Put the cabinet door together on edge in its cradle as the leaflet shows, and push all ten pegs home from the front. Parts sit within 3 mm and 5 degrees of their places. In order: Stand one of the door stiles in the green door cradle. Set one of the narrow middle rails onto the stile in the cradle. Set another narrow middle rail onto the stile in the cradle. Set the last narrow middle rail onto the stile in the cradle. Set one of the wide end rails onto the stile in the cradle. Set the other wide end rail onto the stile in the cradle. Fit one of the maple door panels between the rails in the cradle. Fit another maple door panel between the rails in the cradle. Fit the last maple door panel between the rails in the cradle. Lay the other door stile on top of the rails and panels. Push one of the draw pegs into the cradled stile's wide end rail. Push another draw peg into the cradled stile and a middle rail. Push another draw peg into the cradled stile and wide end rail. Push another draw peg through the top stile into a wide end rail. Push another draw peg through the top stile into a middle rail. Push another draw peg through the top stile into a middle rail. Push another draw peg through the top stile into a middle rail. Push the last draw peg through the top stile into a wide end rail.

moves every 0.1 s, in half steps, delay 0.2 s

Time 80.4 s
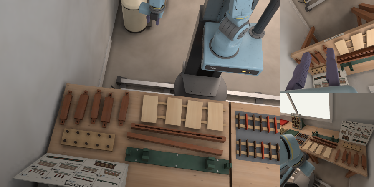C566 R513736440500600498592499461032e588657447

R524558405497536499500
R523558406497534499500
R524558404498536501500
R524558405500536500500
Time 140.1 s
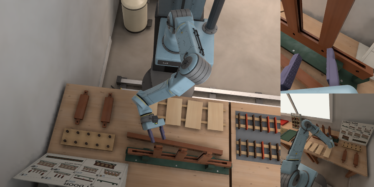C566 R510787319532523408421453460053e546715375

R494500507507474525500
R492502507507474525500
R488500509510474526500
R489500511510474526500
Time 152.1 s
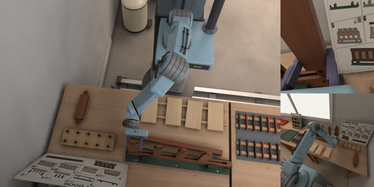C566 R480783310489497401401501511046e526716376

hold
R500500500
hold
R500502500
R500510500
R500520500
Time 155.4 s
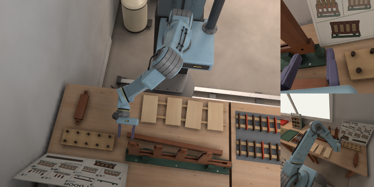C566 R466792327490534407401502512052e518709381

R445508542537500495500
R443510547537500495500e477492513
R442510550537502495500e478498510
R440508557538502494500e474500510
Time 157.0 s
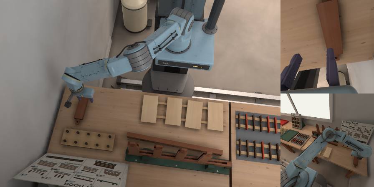C566 R412801381499600490401501515052e487722390

R488540513506500500500
R499524503
hold
hold
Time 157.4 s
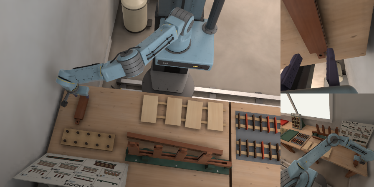C566 R407810387500600500401500515052e483731390

hold
R500512500499502498500
R502526499497502497500
R502538499
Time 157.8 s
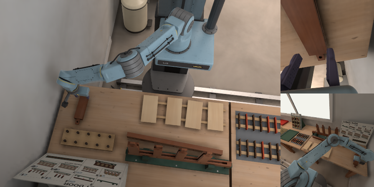C566 R407811387500600499401501516052e482731390

R502540499
R504532499
R504522499
R502512499
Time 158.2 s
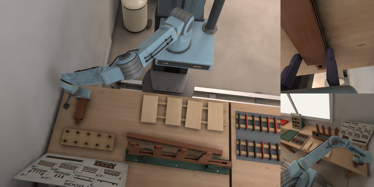C566 R408819387502600498401502516052e481735390

hold
hold
R500498500500500500460
R500498500500500500460
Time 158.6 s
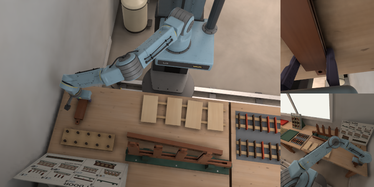C566 R408821387501600498401502516052e481736390

R500500500500500500460
R500500500500500500490
R500500500500500500490
R500500500500500500490
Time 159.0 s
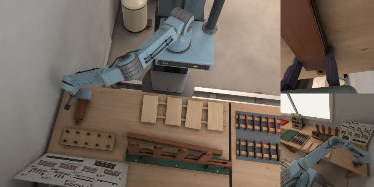C566 R408821387501600498401502516046e481736390

R500498500
R500484500
R500470500
R500456500
R500454500
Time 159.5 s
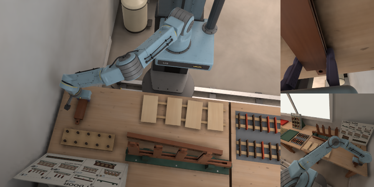C566 R408819387501600498401502516046e482734390

R500460500
R500474500
R500486500
hold
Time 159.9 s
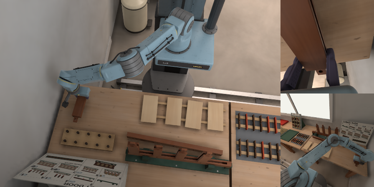C566 R408810387501600498401502516046e483729391

hold
hold
R502498516
R506498532
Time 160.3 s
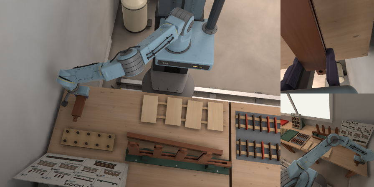C566 R408809387501600498401502516046e483729391

R505498537
R504500528
R502500516
hold
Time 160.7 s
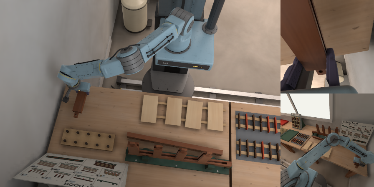C566 R409809394501600498401502516046e483726392

hold
hold
B500502500
B500510500
B500521500
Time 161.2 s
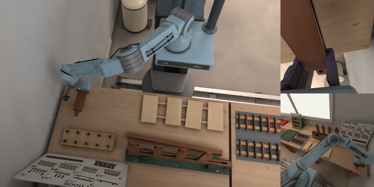C566 R409809394501600498401502516046e483725392

B500532500
B500542500
B499550501
B499557501
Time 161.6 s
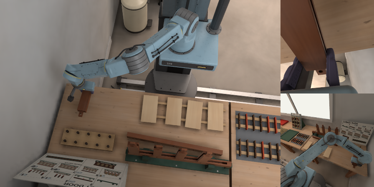C566 R419809393501600498401502516046e495725390

B500561500
B500564500
B499564501
B499564501
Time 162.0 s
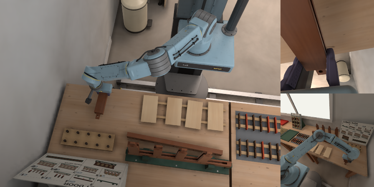C566 R444809389501600498401502516046e521725387

B500561500
B500555500
B500549500
B500541501
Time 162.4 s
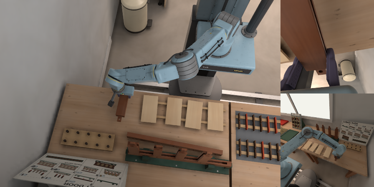C566 R471809386501600498401501516046e548725383

B500532501
B500521500
B500510500
hold
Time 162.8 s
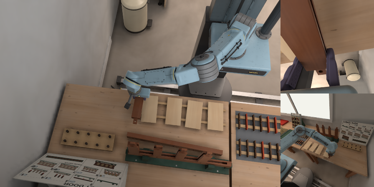C566 R488809383501600498401501516046e562725381

hold
R500500500
hold
hold
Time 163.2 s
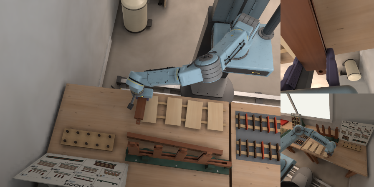C566 R489809383501600498401502516046e563725381

hold
R521494482489500500500
R542488463479498501500
R557482453475498501500
R565480446470498500500
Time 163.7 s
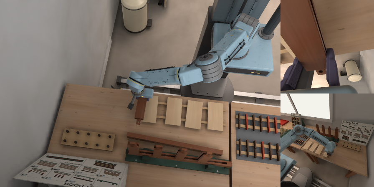C566 R492808381501600493401502515046e566721381

R571478439466498500500
R578476435464498501500
R580476434462498501500
R581474431462498501500e540450509
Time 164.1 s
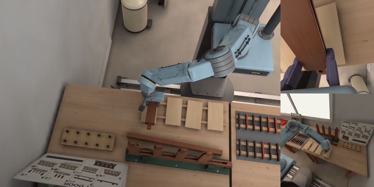C566 R507804369501596470401505513046e575708382

R579474432462498501500e539460507
R581474431462498501500
R580474434463498503500
R578474435463498503500
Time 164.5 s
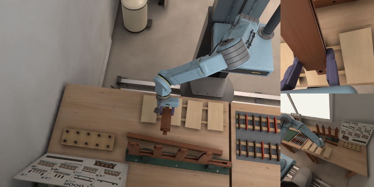C566 R525798354500583445401507510046e583698384

R580474434461498504500
R580472434461500504500
R580472434462500506500
R580472434463502505500e547502478
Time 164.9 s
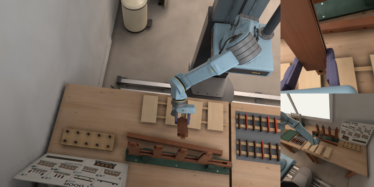C566 R542792340499565424401507507046e591694384

R578472435464502507500
R580472434462502508500
R579472436462504508500
R577472437462504508500
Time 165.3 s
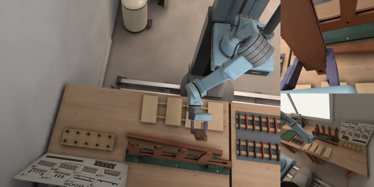C566 R560786326496541409400505507046e602695379

R579472436463504510500
R575474433463506510500
R560482426469504507500
R541496423478502504500
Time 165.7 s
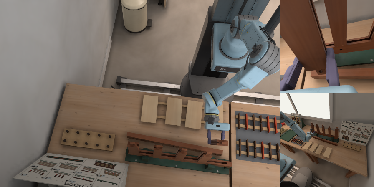C566 R577780312491515402400501510046e614700373

R519504437488502502500
R507508455
R499506479
R498502494
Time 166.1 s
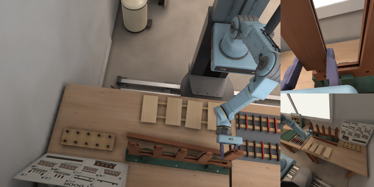C566 R584779298488500401401500512046e618706369

hold
hold
R497504499496498500500
R497510499
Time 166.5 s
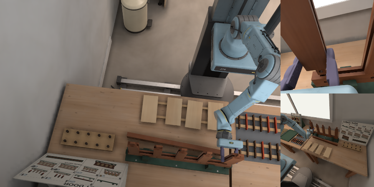C566 R584780296488500401401500512046e618707368

R497514499496500500500
R500510500
R500508500
R500508500
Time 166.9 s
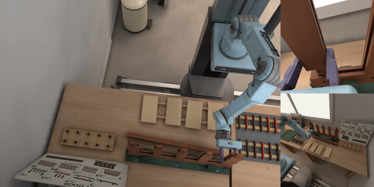C566 R584782296488497401401501512046e618710367

R500506500
hold
hold
R500510500e507512495
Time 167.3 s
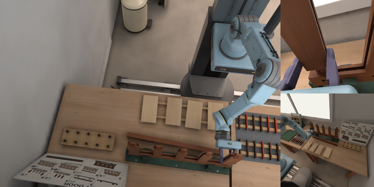C566 R584783296488497401401501511046e617711366

R500522500
R502526499
R500522500
R500518500
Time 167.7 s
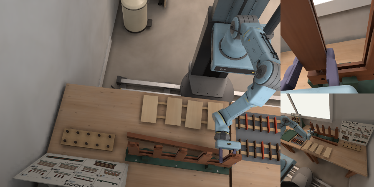C566 R584786296488497401401501512046e618715365

R502514499
hold
hold
R500502500502500499515
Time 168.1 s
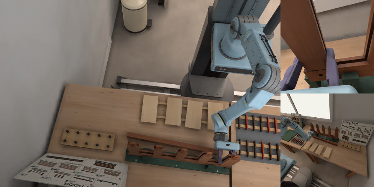C566 R584790296488497401401501512046e618717364

R500502500500500500509
hold
hold
hold
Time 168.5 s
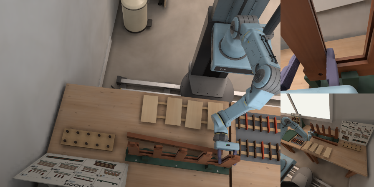C566 R584790296488497401401501512055e618718363

hold
R500500500
R497498503
R498496524
R499494548501500502460
R488492571503498507460
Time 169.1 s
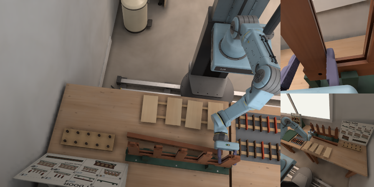C566 R584790298488497401401501512055e618717364

R469490582506498515460
R443486577507498525468e496498500
R425484567510498533500
R420488560511498536500
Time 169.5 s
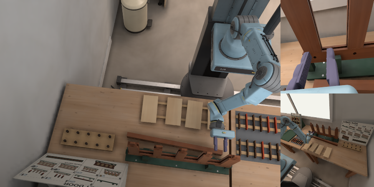C566 R577788314490500401401489510018e618715364

R419488562510498537500
R421490564510496537500
R423490563511496534500
R424492565511498534500e451520501
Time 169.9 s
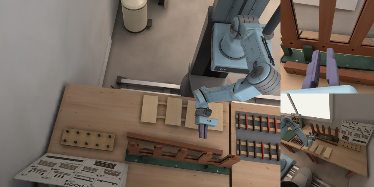C566 R560785327491505401408462506013e610718364

R426496564509498535500e447526501
R426498566510496537500e431518511
R428500570510496537500e419510522
R430504571510496537500e405490538
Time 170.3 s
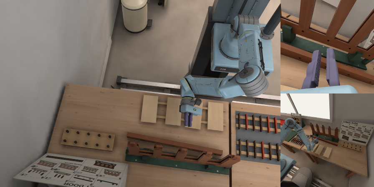C566 R543784341491510401421439501013e598722365

R434508569509496535500e394478554
R437510573507494536500e400484557
R443516575507494536500
R446522578508494538500
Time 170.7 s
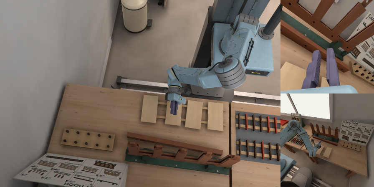C566 R528785357491513401441420495013e577719375

R451528580507494536500
R456532583507492536500
R459538584507492536500
R461540583507492536500
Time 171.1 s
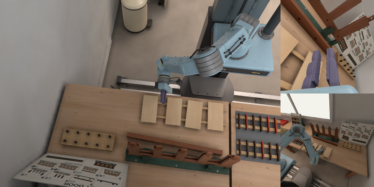C566 R517791374491515402466407489013e557720389

R462542582506492534500
R467552572505494530500e439540565
R472562557505496524500
R485558533503498514500
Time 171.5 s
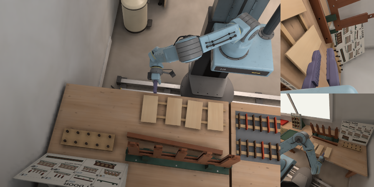C566 R509801391492516402492402484013e541725406

R495542515500498506500
R499520503
R500508500
hold
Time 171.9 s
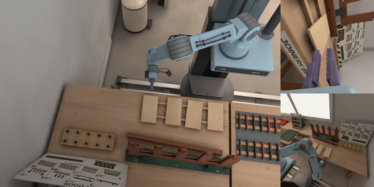C566 R506810395493517402499401483013e535733411

hold
R496514491500502500500
R495526481498504501500
R496526478
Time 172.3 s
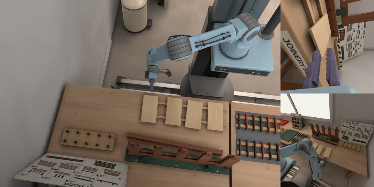C566 R506811395492517402499401483013e535734410

R497518482500502500500
R498510484
R496504484
R497500486498500501500
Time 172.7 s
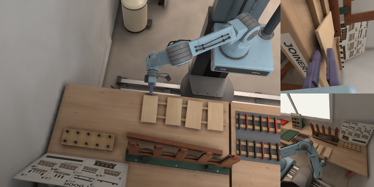C566 R505815391490516402499401484012e536739407

R500500487496500500500
R501498491492500501500
R500498496488500502500
R499496496487500500500e489506517
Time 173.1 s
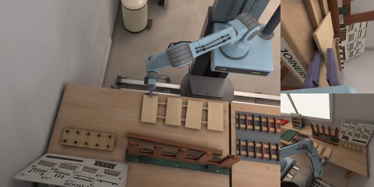C566 R505815388490513401499401487013e536739407

R497496499489502500500
hold
R501500502498500501500
hold
